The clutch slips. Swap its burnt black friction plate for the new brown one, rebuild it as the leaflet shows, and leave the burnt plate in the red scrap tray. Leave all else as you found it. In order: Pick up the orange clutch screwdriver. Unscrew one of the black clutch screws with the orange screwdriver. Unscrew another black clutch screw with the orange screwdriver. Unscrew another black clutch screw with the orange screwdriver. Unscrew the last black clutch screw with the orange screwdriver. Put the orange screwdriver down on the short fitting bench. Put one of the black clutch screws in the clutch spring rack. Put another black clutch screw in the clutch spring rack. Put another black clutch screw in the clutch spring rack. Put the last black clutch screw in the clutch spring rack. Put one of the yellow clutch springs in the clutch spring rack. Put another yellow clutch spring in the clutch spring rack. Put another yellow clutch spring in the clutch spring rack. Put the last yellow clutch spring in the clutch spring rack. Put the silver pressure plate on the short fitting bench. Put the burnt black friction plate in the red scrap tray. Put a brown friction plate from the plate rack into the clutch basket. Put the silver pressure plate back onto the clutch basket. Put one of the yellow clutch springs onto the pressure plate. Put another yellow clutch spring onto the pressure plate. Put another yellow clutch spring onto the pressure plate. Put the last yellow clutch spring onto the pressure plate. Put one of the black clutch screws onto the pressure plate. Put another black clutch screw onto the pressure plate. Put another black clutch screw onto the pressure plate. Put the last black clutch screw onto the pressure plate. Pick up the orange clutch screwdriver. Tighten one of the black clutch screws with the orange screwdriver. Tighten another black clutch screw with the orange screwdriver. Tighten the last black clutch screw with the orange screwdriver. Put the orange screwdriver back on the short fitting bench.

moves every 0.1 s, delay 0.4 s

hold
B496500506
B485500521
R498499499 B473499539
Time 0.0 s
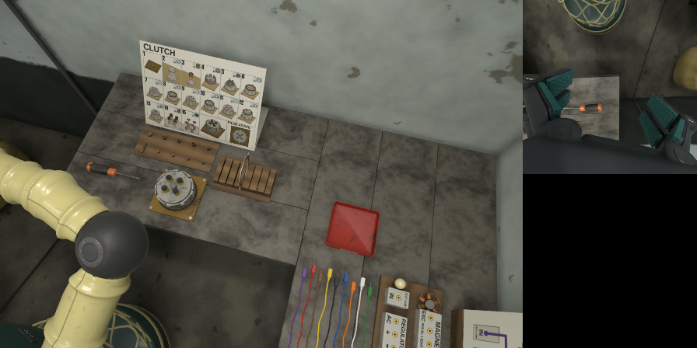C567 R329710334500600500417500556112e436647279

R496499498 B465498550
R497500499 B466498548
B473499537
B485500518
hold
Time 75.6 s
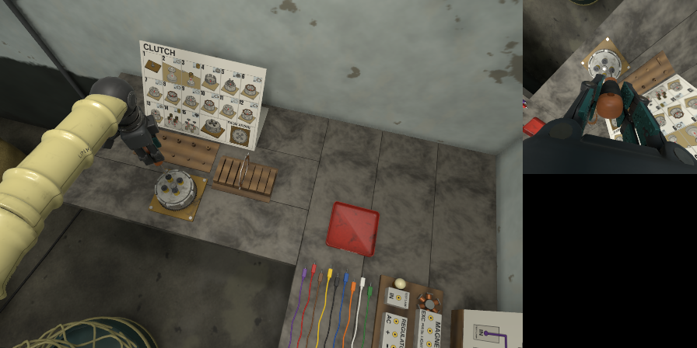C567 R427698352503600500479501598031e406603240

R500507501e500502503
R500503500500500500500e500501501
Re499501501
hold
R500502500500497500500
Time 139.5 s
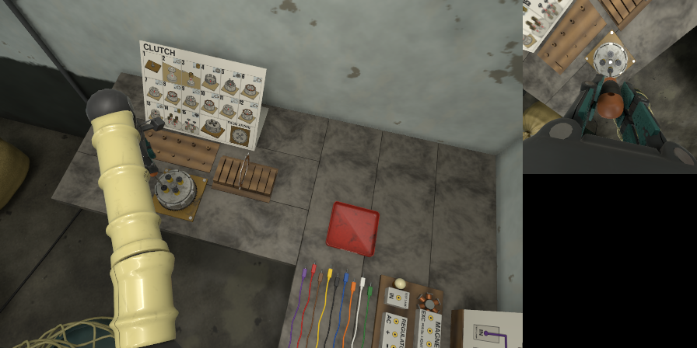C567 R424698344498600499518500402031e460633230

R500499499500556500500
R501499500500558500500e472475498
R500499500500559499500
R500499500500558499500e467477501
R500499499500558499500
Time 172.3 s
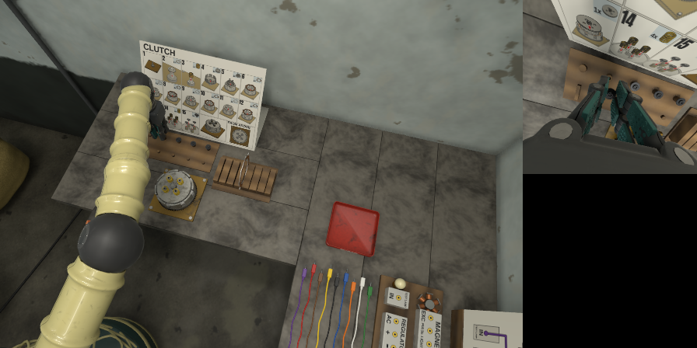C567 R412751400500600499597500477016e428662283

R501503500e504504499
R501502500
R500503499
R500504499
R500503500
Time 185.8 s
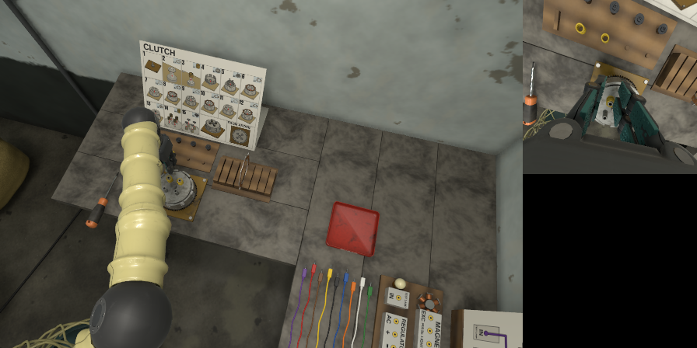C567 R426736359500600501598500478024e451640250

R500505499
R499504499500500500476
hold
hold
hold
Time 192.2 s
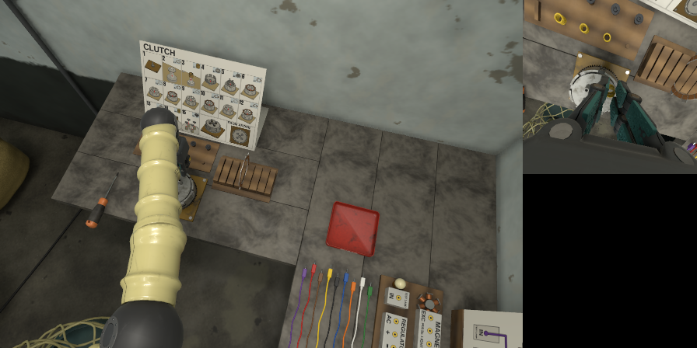C567 R440731359500600500598500478014e456639243

R507535513
R502523505
R500513502
R499506500
R499504500
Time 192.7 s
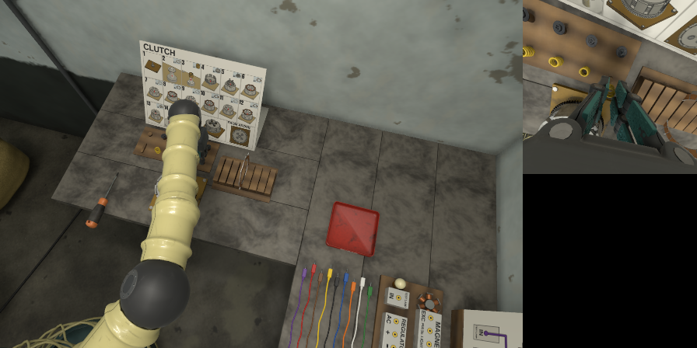C567 R449750375500600499597500478014e454655260

R499503500
R499503500
R499504500
R500504500
hold
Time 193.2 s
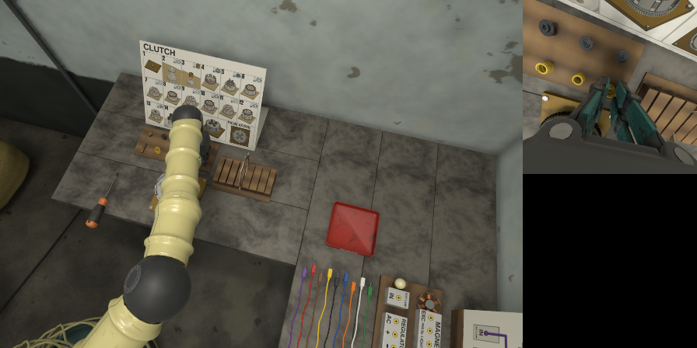C567 R449756376500600500598500478014e454659262

R500501500
hold
hold
hold
R499500500500500500514
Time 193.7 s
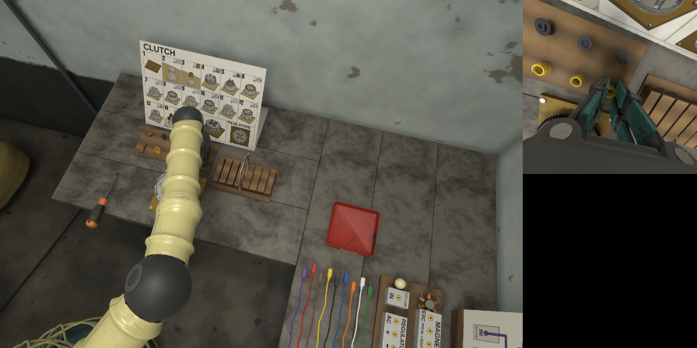C567 R449758376500600500597500478014e454660263

R499500500500500500510
hold
hold
hold
hold
R500492500
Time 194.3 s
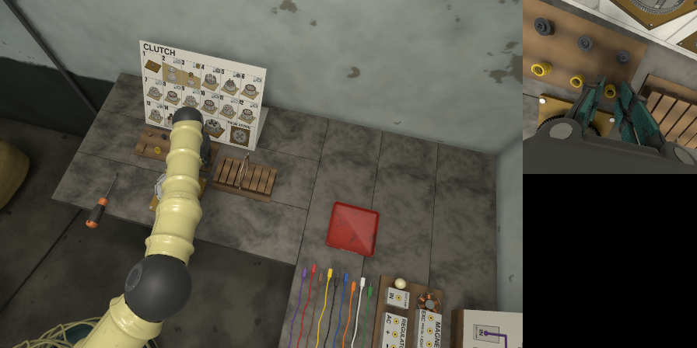C567 R449758376500600500597500478024e454660263

R499483499500502500497
R494473492500508500500
R490469484500515500500e500475483
R488470480500523500500e498472481
R487476480500528500500e494471483
R486478480499530500500e491470484
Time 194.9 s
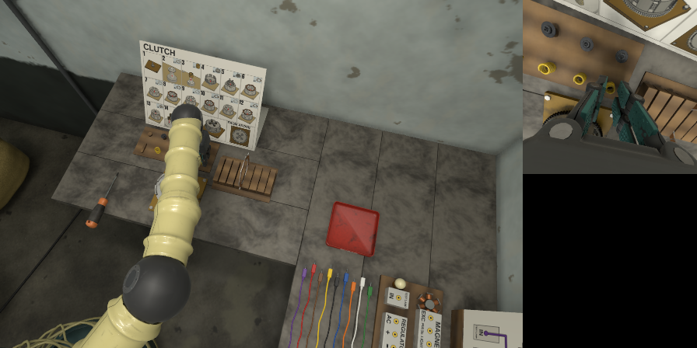C567 R449755376500600500597500477021e453658262

R484478478499530500500e490470483
R480480471499528500500
R477485463499524500500
R476495462500515500500
R478506466
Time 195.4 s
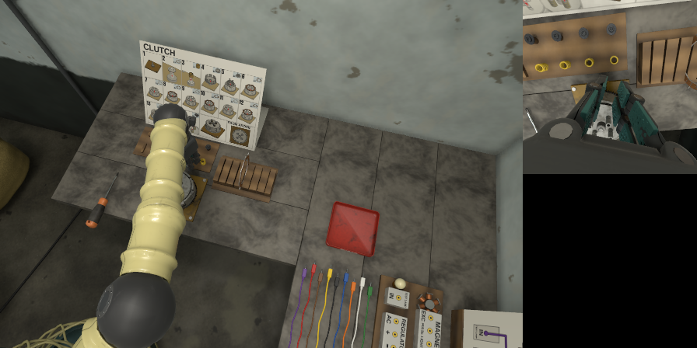C567 R442740367500600500579500438021e451643253

R487510479
R495508494
R499506501
R500505501
hold
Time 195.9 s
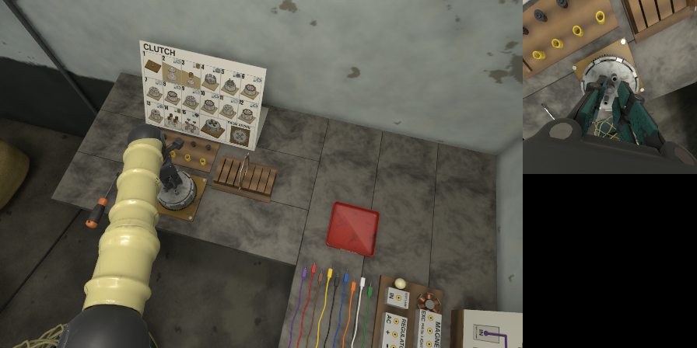C567 R430736347501600501553500415021e447628240

R500501500
hold
hold
hold
R500502500
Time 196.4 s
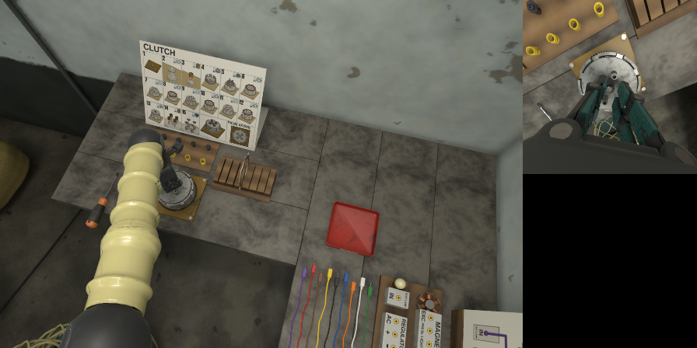C567 R430739347500600500553500415021e447628240

R500504500500501500500
R500506500
R500506500500501500500
R500505500
R500505500500501500500
R500506499
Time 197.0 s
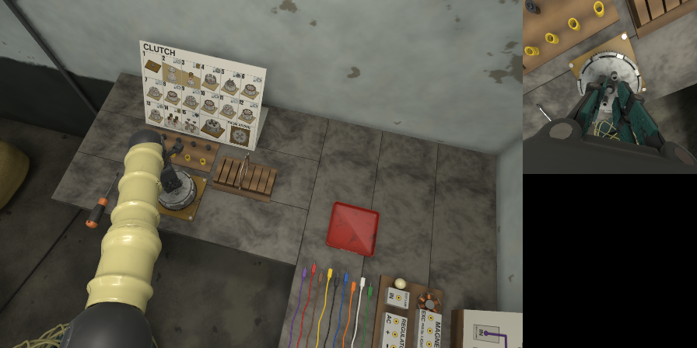C567 R430739347500600500553500415021e447628241

R499506499
R499506500
R499505500
hold
hold
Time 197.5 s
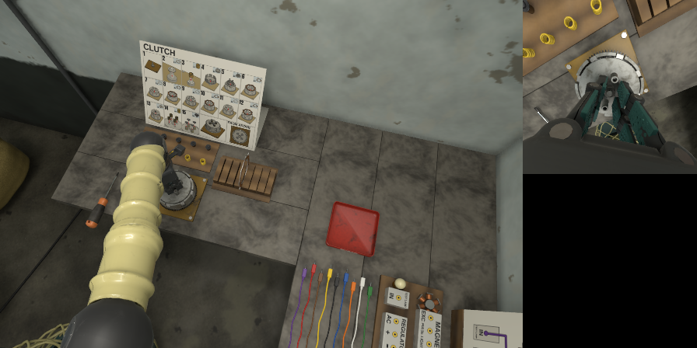C567 R430743347500600500551500414021e448629242

R500500500500500500479
hold
hold
hold
hold
hold
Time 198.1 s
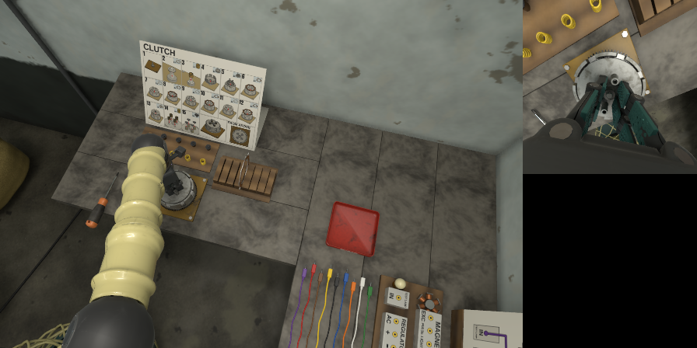C567 R430745347500600500551500414021e448630243

hold
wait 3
R500497500
R500493500
R500489500
R499486500
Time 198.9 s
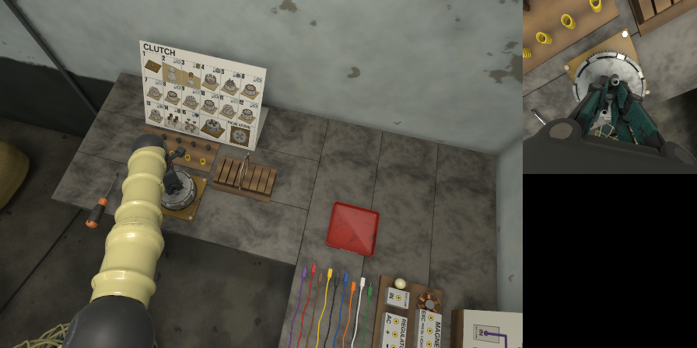C567 R430745347500600500551500414016e448630243

R499483500
R502480499
R517479489e511496482
R533482479
R545489470
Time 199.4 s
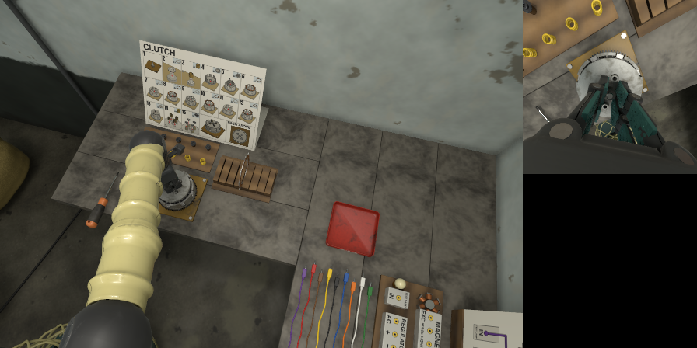C567 R430740347500600500551500414016e447629241

R548497466
R547507467
R543519470
R532537478e521518488
R519550487
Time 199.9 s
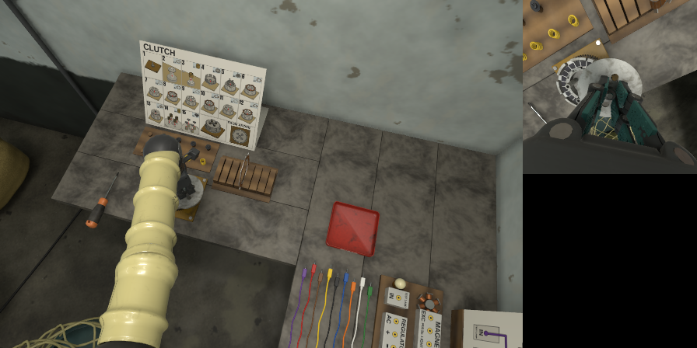C567 R445732337500600500551500414016e454626229

R509552495
R502542499
R499526500
R499512500
hold
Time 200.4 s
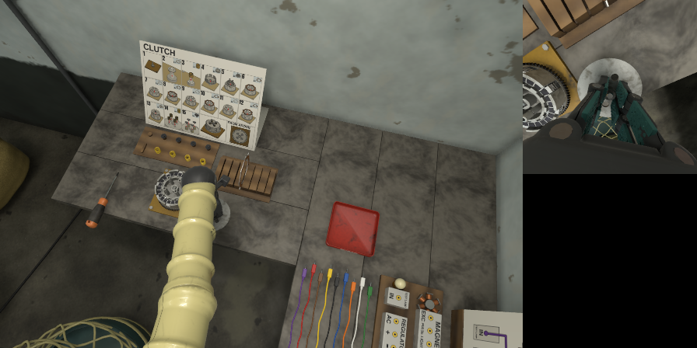C567 R463750325500600500551500414016e466634219

hold
hold
hold
R499500500500500500514
R499500500500500500510
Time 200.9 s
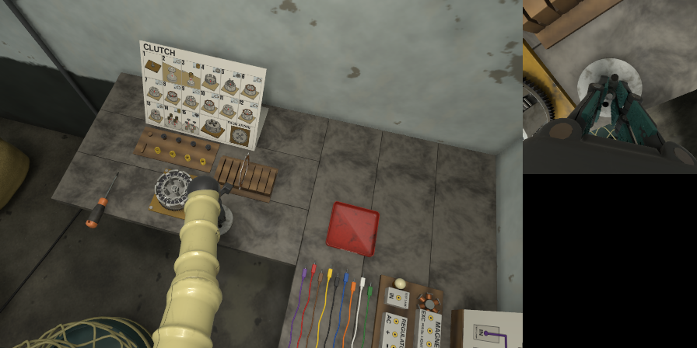C567 R463760325500600500551500414016e467638224

hold
R500499500
hold
hold
hold
R499483500
